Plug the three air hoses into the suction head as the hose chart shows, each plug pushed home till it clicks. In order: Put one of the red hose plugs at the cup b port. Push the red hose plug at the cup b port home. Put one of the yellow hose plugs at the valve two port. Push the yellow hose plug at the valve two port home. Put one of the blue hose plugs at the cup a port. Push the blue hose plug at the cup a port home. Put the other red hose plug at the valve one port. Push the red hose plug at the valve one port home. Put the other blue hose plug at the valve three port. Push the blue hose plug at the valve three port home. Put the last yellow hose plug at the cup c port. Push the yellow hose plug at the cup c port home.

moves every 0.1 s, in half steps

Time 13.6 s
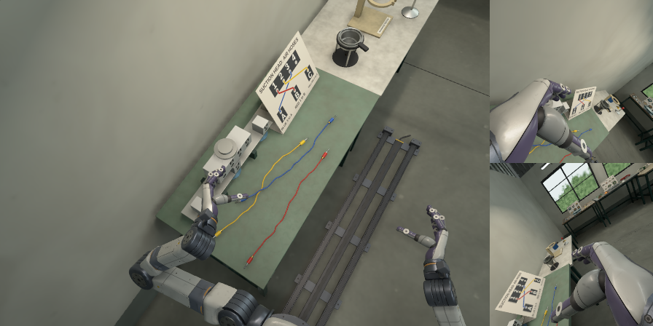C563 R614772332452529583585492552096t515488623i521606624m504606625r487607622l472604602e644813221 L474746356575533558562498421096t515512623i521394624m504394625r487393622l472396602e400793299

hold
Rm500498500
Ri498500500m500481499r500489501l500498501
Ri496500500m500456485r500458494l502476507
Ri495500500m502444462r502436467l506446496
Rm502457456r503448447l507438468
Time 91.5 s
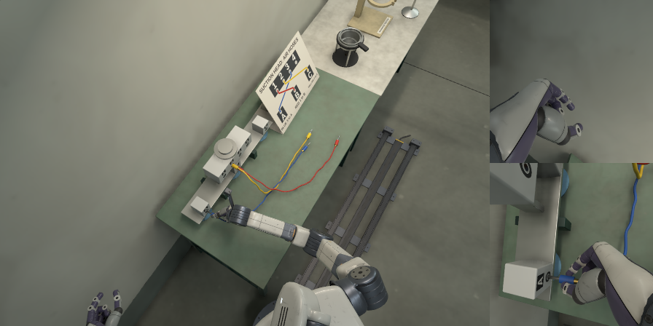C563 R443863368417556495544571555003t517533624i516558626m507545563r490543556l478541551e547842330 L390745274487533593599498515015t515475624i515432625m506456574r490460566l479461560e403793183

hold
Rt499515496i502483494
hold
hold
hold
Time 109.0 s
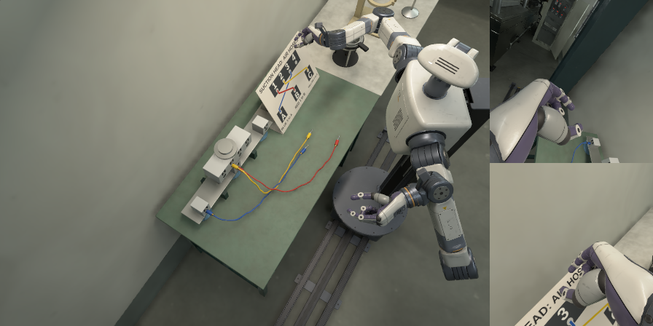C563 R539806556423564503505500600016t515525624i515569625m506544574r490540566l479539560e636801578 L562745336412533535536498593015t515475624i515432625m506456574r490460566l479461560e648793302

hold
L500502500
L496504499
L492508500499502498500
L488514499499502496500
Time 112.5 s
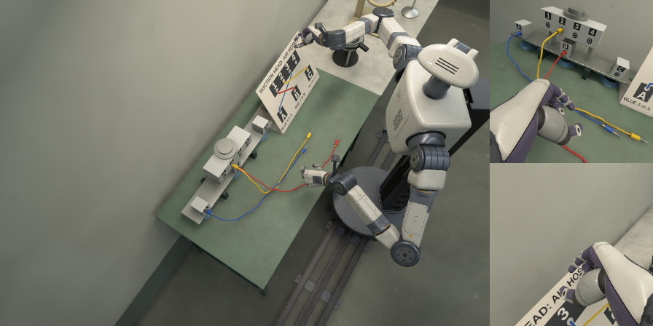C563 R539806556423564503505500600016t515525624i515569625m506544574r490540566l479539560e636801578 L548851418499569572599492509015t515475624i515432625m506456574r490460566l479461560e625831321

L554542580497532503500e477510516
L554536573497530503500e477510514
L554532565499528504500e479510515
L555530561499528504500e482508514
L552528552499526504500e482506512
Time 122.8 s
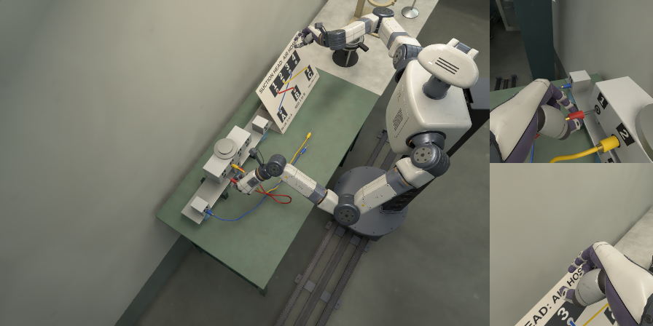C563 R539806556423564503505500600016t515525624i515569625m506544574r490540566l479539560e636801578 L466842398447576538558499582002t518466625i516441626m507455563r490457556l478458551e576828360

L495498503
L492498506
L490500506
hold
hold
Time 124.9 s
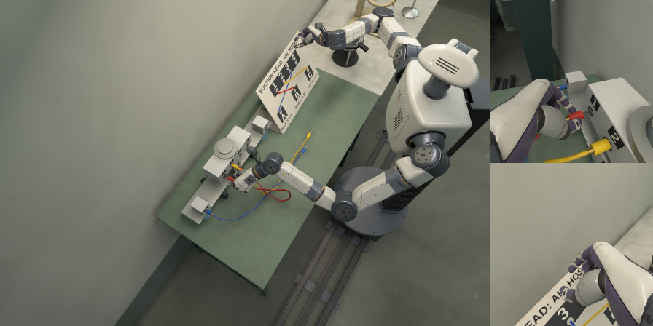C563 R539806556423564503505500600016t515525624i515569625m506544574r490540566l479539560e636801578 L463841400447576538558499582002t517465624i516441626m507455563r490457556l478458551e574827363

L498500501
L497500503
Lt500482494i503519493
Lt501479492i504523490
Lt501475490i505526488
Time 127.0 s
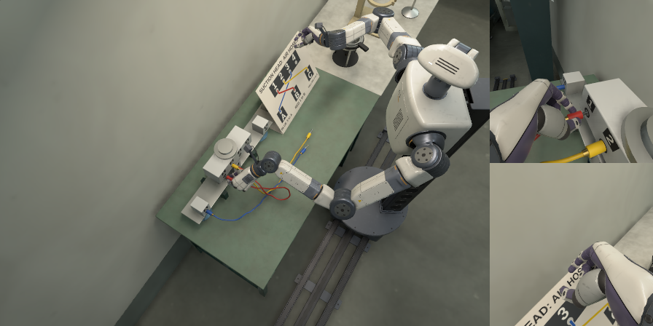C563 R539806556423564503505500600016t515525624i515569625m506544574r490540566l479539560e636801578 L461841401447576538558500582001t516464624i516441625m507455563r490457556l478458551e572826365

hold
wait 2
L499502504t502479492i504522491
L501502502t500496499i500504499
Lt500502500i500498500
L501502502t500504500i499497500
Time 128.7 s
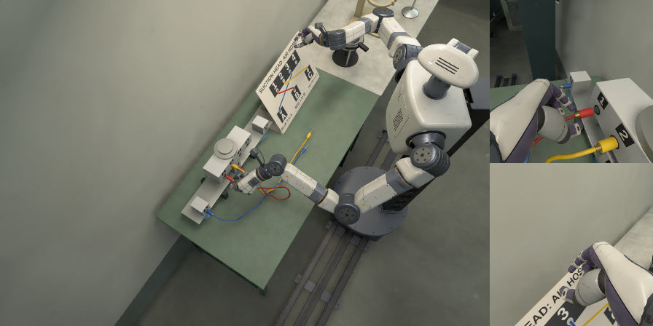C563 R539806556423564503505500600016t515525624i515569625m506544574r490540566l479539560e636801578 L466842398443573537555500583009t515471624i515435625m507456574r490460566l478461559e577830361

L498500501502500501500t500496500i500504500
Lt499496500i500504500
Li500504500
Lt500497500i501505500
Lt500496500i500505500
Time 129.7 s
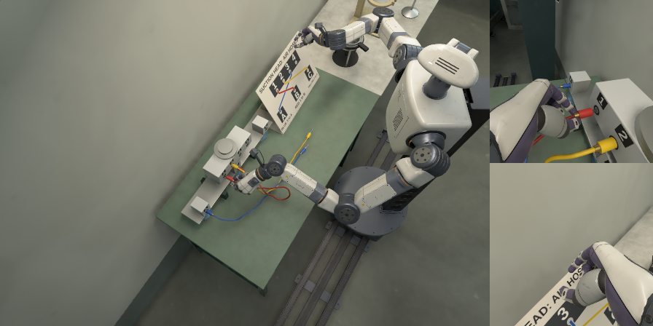C563 R539806556423564503505500600016t515525624i515569625m506544574r490540566l479539560e636801578 L465842398443573538555499583000t515463624i516444625m507456573r490460565l479461558e577830361

L498498501t503475489i505526488l501500497
L495496505m500500497r500500497
L490498512m500500497r500500497l501500498
L487498515m500500497l500500498
L484498518m500500497r500500497l500500498
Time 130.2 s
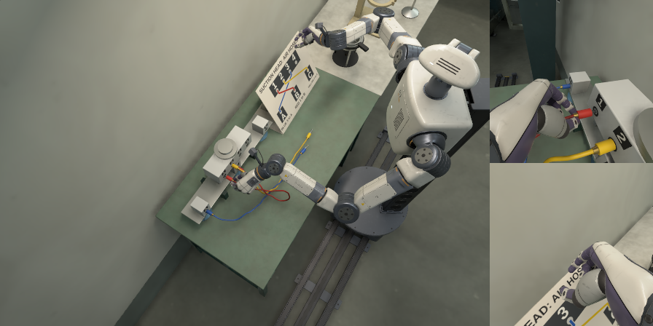C563 R539806555423564503505500600016t515525624i515569625m506544574r490540566l479539560e636801578 L465842398443573537554499584000t514462624i516444626m507456568r490460561l479460555e576829362

L481498522
L478496525m500500497r500499497l500499498
L475496528
L473498528m500500497r500499498l500499498
hold
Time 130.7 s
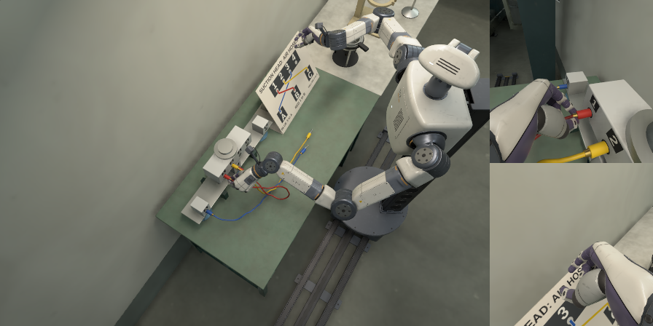C563 R539806555423564503505500600016t515525624i515569625m506544574r490540566l479539560e636801578 L462842400443574537554499584000t513462624i516444626m507456565r490459558l479459553e573828365

L489496518
L493498509m500499499r500499499l500499499
L500500500
L505500497
L507500498r499499499
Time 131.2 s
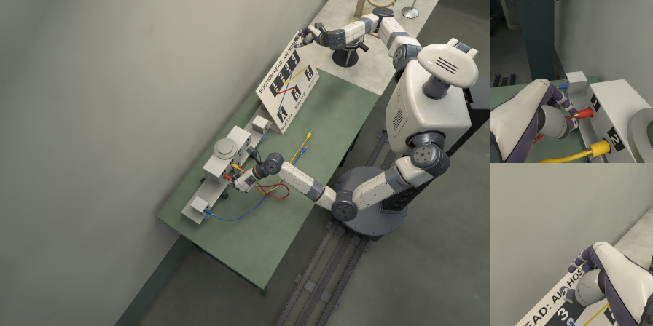C563 R539806556423564503505500600016t515525624i515569625m506544574r490540566l479539560e636801578 L463842400443573538555500584000t514462624i516444626m507455563r490458556l478458551e575828364

hold
L505498497
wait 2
Lr500499500
L503498497t502480492i504522490m500500501r500500501l500500501
L502498499t501494497i501507496m500500502r500502503
Lt500508500i499492499m499501506r500502505l501502505
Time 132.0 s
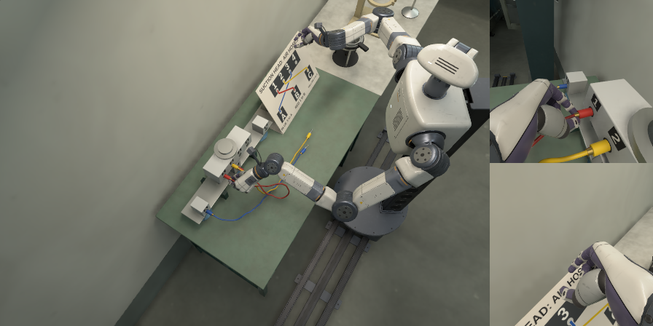C563 R539806556423564503505500600016t515525624i515569625m506544574r490540566l479539560e636801578 L463842400443573538555499583000t515462624i517444626m507455564r490458557l478458552e575829363

Lt500513501i498488500m499501509r500502508l501503507
Lt500514501i499487501r500501507l501502506
Lt500508501i499492501m500500505l500501504
Li500498500
L505494497t500499500
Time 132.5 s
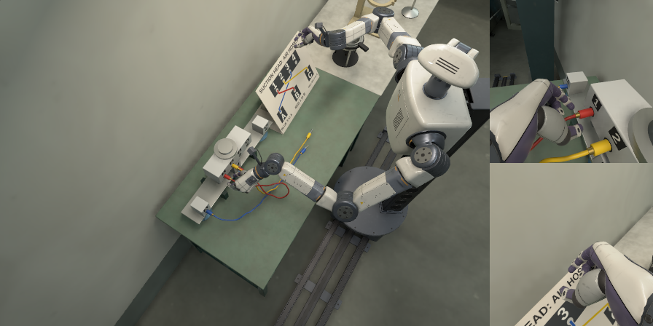C563 R539806556423564503505500600016t515525624i515569625m506544574r490540566l479539560e636801578 L463842400443573538555500583017t515476625i515431626m506456573r490460566l478461559e575829363

L515480490
L530466483500502500500
L545458481500506500500e516500457
L557454489500514500500e523498446
L566458502500526500500e530500444
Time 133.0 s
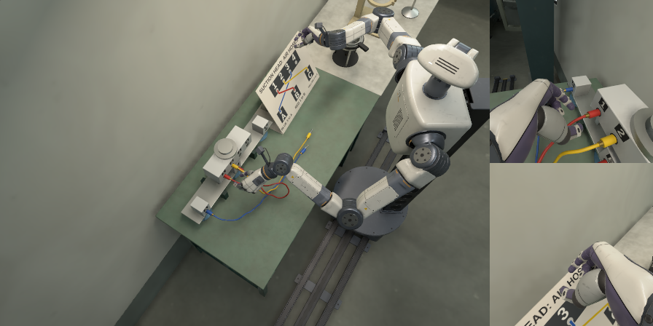C563 R539806556423564503505500600016t515525624i515569625m506544574r490540566l479539560e636801578 L473833397445573541559500580015t515474625i515432625m506456574r490460566l478461559e579829354

L567468515500534500500e532500445
L566480525500536500500
L560490531501538498500
L554496536501538498500
L549502539500538500500
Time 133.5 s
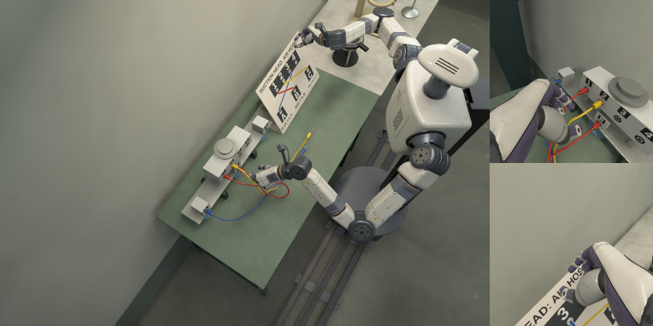C563 R539806556423564503505500600016t515525624i515569625m506544574r490540566l479539560e636801578 L490828404461573556582500557015t515474625i515432625m506456574r490460566l478461559e587829342

L547506538500538500500
L545510538500536500500
L544514537500536500500
L542520535500536500500
L540522534500538500500
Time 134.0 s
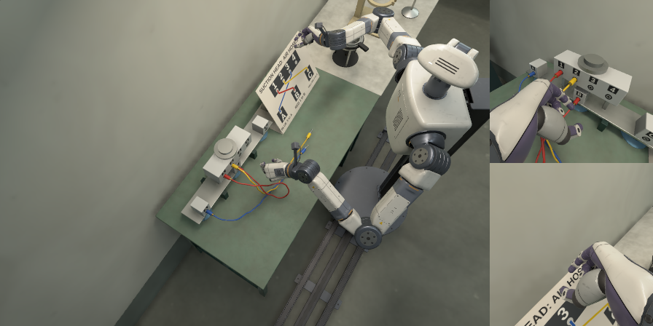C563 R539806556423564503505500600016t515525624i515569625m506544574r490540566l479539560e636801578 L504831415482573566597500526015t515474625i515432625m506456574r490460566l478461559e592829336

L538524534501538498500
L537530531501536498500e509490484
L537534531502536501500
L535536531502536501500
L533542530500536500500
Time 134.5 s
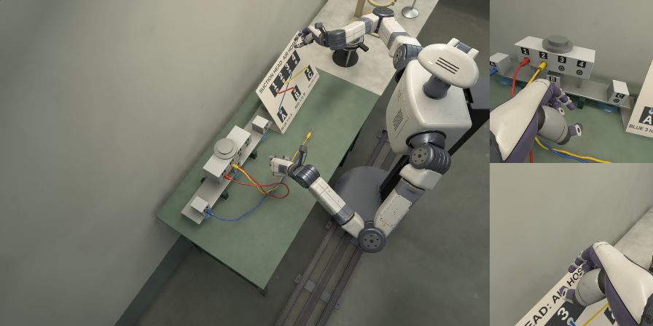C563 R539806556423564503505500600016t515525624i515569625m506544574r490540566l479539560e636800578 L515839424506573568600500491015t515474625i515432625m506456574r490460566l478461559e595828333

L531544530500536500500
L529546529500536500500
L531548530500536500500
L534552535500536500500
L533554536500536500500
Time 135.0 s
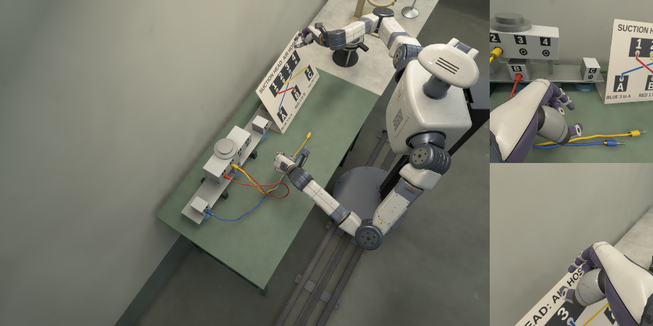C563 R539806556423564503505500600016t515525624i515569625m506544574r490540566l479539560e636800578 L525853432528573562591500458015t515474625i515432625m506456574r490460566l478461559e593830336

L534554535500534500500
L530550533500530500500
L527544530500522500500
L522536527
L515528519498504499500
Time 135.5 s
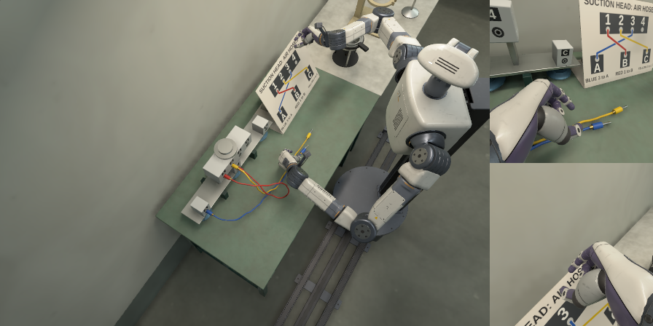C563 R539806556423564503505500600016t515525624i515569625m506544574r490540566l479539560e636800578 L533865441542573554579500438015t515474625i515432625m506456574r490460566l478461559e592834344

L506512508
hold
hold
L510510509t500497499i500503499
L519520520t501489498i501510498m500500499r500499499l501499499
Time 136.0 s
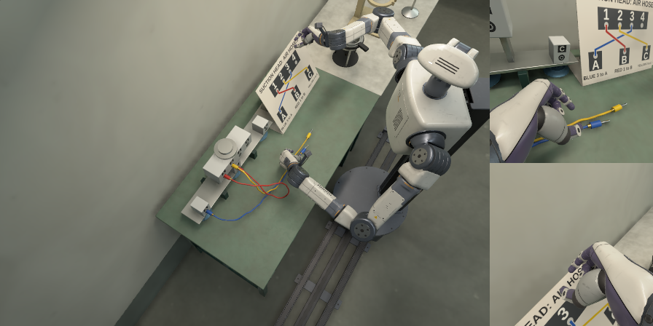C563 R539806556423564503505500600016t515525624i515569625m506544574r490540566l479539560e636800578 L534868442542573553578500438015t515474624i515432625m506456574r490460566l478461559e593835345

L528530527t500495499i500504499m500501500r500499500l501500500
L531536530t501488497i502511497m500500498r500500498l501499498
L529538531t499500500i500499500m500500501r500500501l500500501
L525536528502502501500t501493498i501507498m500500499r500500499l500500499
L517530519t499508502i498493502m500500502r500500502l500500501
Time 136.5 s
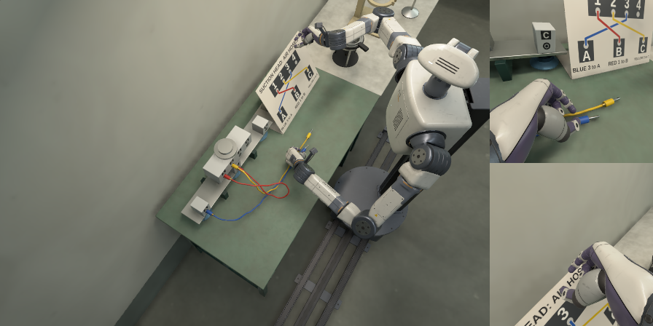C563 R539806556423564503505500600016t515525624i515569625m506544574r490540566l479539560e636800578 L542877450543573553578500437001t516464622i517441623m506456573r490460565l479461559e596840349

L514526516500500500500r500500501
L511522513l500500501
L508516508
L508512502i500499501
L507510496
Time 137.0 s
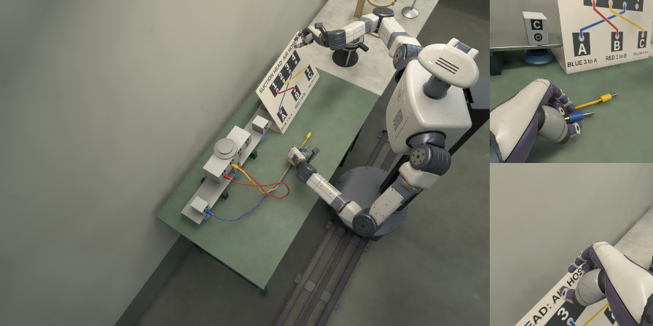C563 R539806556423564503505500600016t515525624i515569625m506544574r490540566l479539560e636800578 L545882453543573553578500437010t515471624i515435625m506456574r490460566l478461559e598842351

L506508493
L505508495
hold
hold
hold
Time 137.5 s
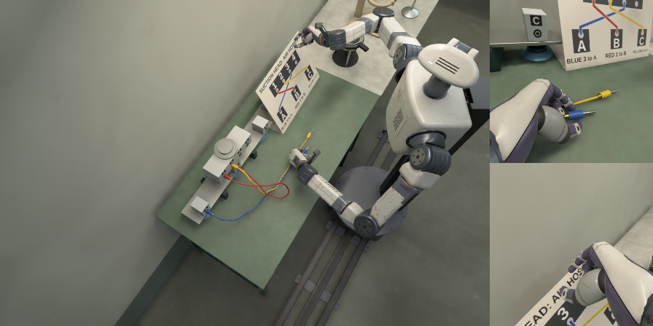C563 R539806556423564503505500600016t515525624i515569625m506544574r490540566l479539560e636800578 L546884452543573553578500437010t515471624i515435626m506456574r490460566l478461560e599843350

L498504501t499496501i500506500
L498506501
Lt499495500i500507500
Lt499493499i501508499
L499506502t499492499i501507499
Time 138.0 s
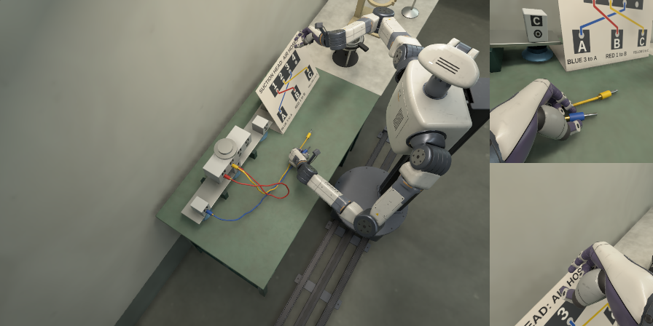C563 R539806556423564503505500600016t515525624i515569625m506544574r490540566l479539560e636800578 L545884452543573554578500437005t516468625i516441626m506456574r490460566l478461560e599843351

Lt499491497i501509497
Lt500479493i503520492m500500497r500500497l500500498
L502504501t502468486i506531485l501500497
L502496501t503466485i507532484m500500497r500500497
L500486500m500500497r500500497l501499497
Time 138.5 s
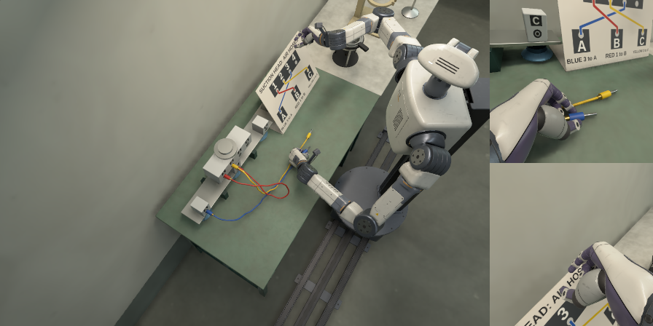C563 R539806556423564503505500600016t515525624i515569625m506544574r490540566l479539560e636800578 L546883452543573553578500437002t516467625i516443626m506456571r490460563l479461557e599843350

L497470497t502470487i506529486m500500497r500500497
L495462496t501478492i504521491m500500497l500500498
L499476498t500483495i503516494m500500497r500500497l500500498
L501492498m500500497l500500498
Lm500500497r500499497l500499498
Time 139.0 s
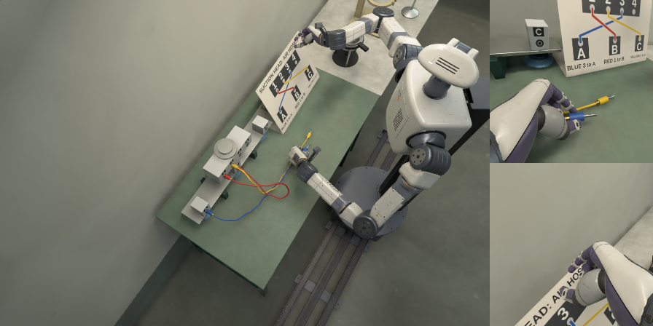C563 R539806556423564503505500600016t515525624i515569625m506544574r490540566l479539560e636800578 L545878452543573553578500437003t515467625i516442626m507456567r490460559l479460553e598841349

Lm500500497l500499498
hold
Lt502482494m500499497r500499498
hold
hold
L491474493500492500500r499498499l500499499
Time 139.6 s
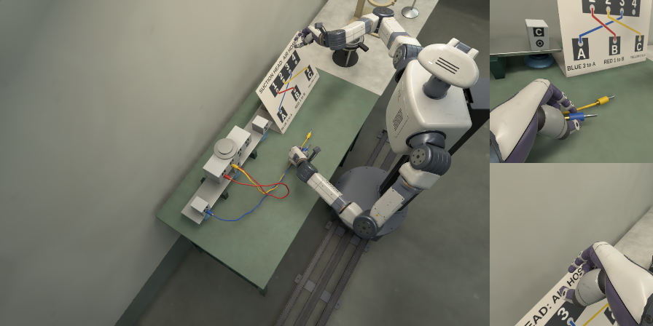C563 R539806556423564503505500600016t515525624i515569625m506544574r490540566l479539560e636800578 L545877451543573554578500438003t515467625i516442626m507455563r490458556l478459551e598841349

L485448487500484500500
L481430480500476500500
L479424478498468499500
L479422478498462499500t503481493i502518493
L481428480500462500500t504478492i503521492
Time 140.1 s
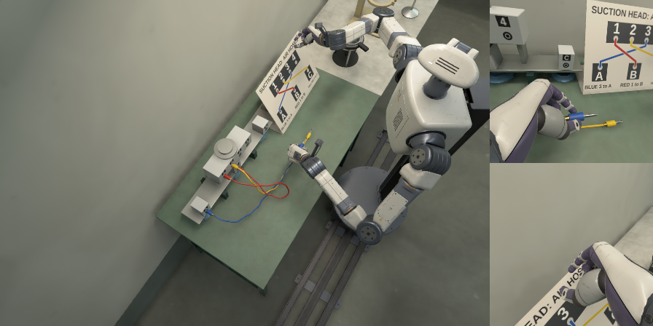C563 R539806556423564503505500600016t515525624i515569625m506544574r490540566l479539560e636800578 L539857446526574563593500462003t515467625i516442626m507455563r489457556l478458551e599838343

L481432480500462500500t504475490i504524490
L481434480498462499500t504472489i505527488
L479438478498464499500t504469487i505529486
L475444476500464500500t505467485i505532483
L472448475500462500500
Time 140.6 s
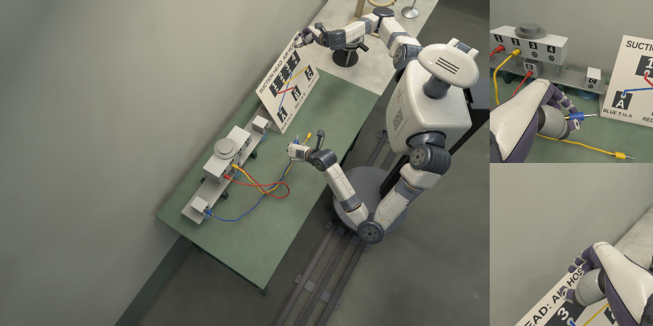C563 R539806556423564503505500600016t515525624i515569625m506544574r490540566l479539560e636800578 L532840440502574567600500497002t516466625i516442626m507455562r489457556l478458551e600840344

L470452473498462499500
L467458470498462499500e478498519
L462462466498462499500
L458470465498462499500
L456476463498462499500
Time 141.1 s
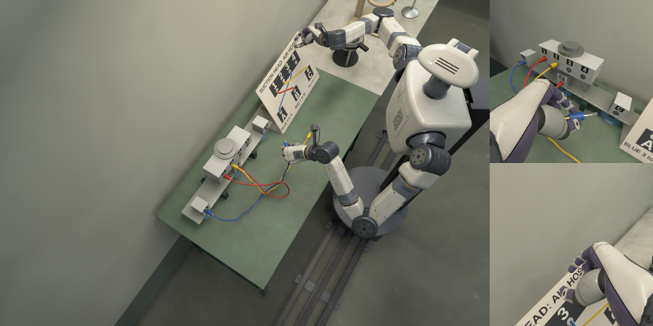C563 R539806556423564503505500600016t515525624i515569625m506544574r490540566l479539560e636801578 L521830431478575563594499533002t516466625i516442626m507455562r489457556l478458551e595840350

L453484460498462499500
L451490459498462499500t504470487i505529486
L449496461498462499500t504469486i506530485
L445500459498462499500t505467485i506532484
L438502462498462499500e474492526
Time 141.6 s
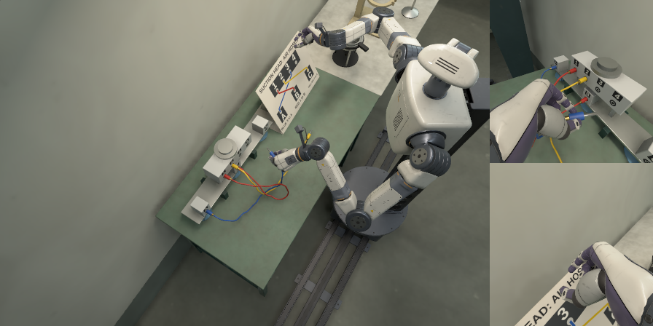C563 R539806556423564503505500600016t515525624i515569625m506544574r490540566l479539560e636801578 L506828419458575551577499564002t516466625i516442626m507455562r489457556l478458551e590840357

L432508468498462499500t504470487i505529486e468488531
L429512480498464501500t504467485i506532484e468488541
L430518491498468501500e469490545
L441522504500476500500e472490542
L451520513500486500500
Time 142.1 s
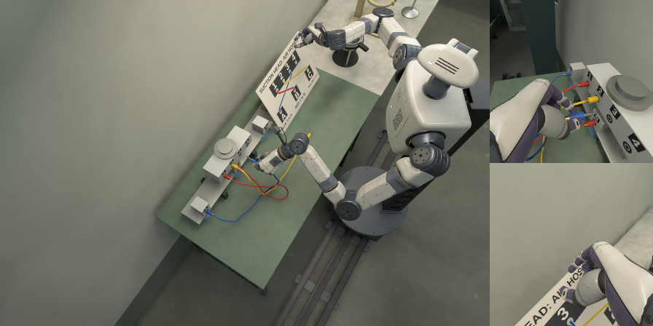C563 R539806556423564503505500600016t515525624i515569625m506544574r490540566l479539560e636801578 L487832415446576537556499583002t517466625i516442626m507455562r489457556l478458551e581836367

L463516514
L475514514
L488508507t503470487i505529486
L497502503t502478492i504521491
Lt501483495i502516494
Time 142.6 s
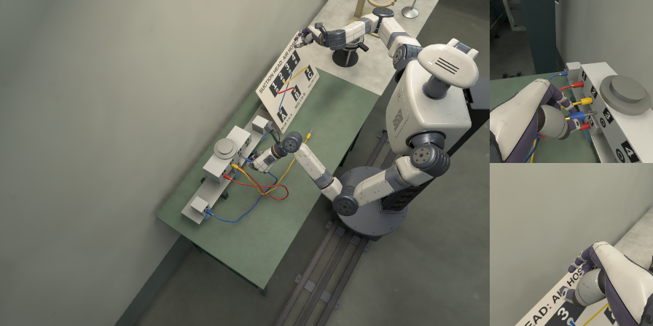C563 R539806556423564503505500600016t515525624i515569625m506544574r490540566l479539560e636801578 L482835418445576536555500584003t517466625i516442626m507455562r489457556l478458551e579835371

hold
Lt501483494
L499504502t501484494i503515494
L500510506t501484495i503514495
L501516513499498498500t500485495i502514495
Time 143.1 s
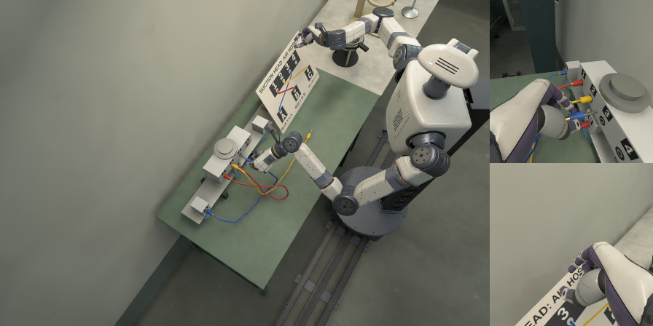C563 R539806556423564503505500600016t515525624i515569625m506544574r490540566l479539560e636801578 L483836419446576536555500584003t517467625i517442626m507455562r489457556l478458551e579835372

L500518515
L498518514499498498500t500486496
L500520515499498498500i502513496
L501516513499498498500
L500508506
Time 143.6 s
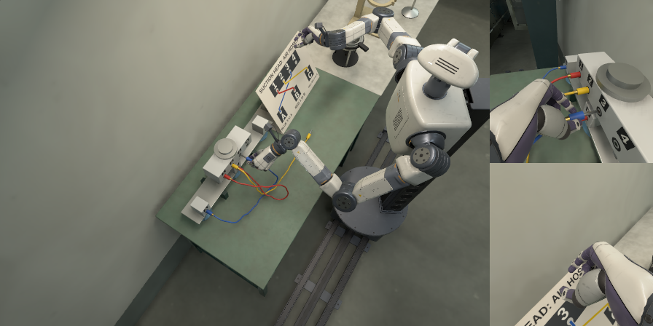C563 R539806556423564503505500600016t515525624i515569625m506544574r490540566l479539560e636801578 L483841422447578534553500585003t517467625i516442626m507455562r489457556l478458551e579836376

hold
hold
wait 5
Lt499487496
hold
hold
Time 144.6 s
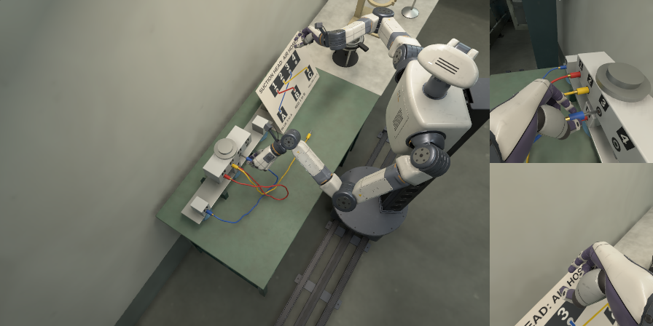C563 R539806556423564503505500600016t515525624i515569625m506544574r490540566l479539560e636801578 L482841422447578534553500585003t517467625i516441626m507455562r489457556l478458551e579836376

hold
L498500501
L495500503
L495500505
L494500507
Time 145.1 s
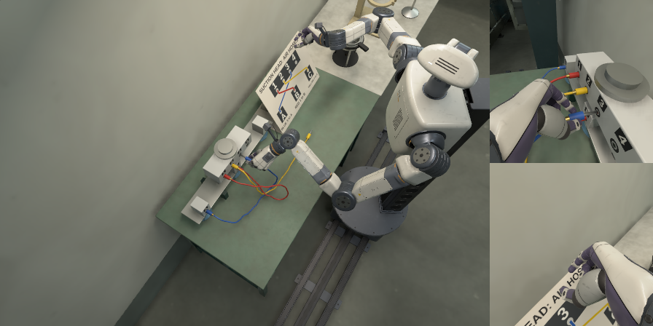C563 R539806556423564503505500600016t515525624i515569625m506544574r490540566l479539560e636801578 L481841423447578534553500585003t517467625i516441626m507455562r489457556l478458551e578836376

L492500506
hold
hold
hold
L499500504t499485495i503516494
L496500507t499481493i503520492
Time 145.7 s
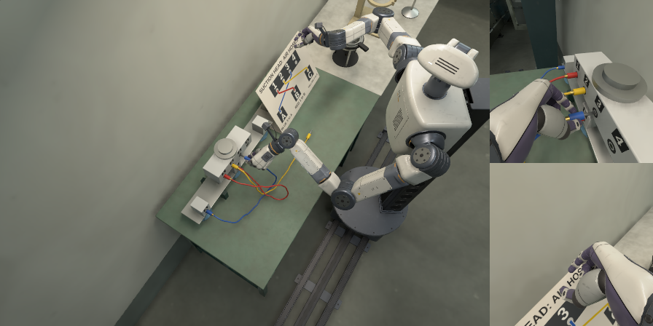C563 R539806556423564503505500600016t515525624i515569625m506544574r490540566l479539560e636801578 L481841424447578534553500585003t517467625i516441626m507455562r489457556l478458551e578835378

L493498509
L494498507
L497500503t499479492i504522491
L499500502500502500500t500476491i505525489
Lt501472489i506528487
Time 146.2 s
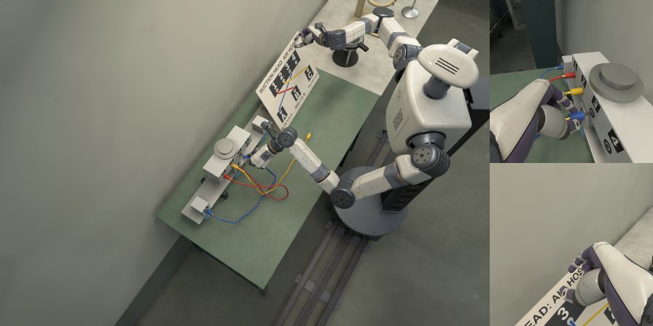C563 R539806556423564503505500600016t515525624i515569625m506544574r490540566l479539560e636801578 L479841425447578534553500585002t516466625i518442626m507455562r489457556l478458551e577835379

L499500504t502469487i504532484
Lt503466484i507534481
Lt502469486i506531484
Lt503465483i507536480
Lt504463482i508537479
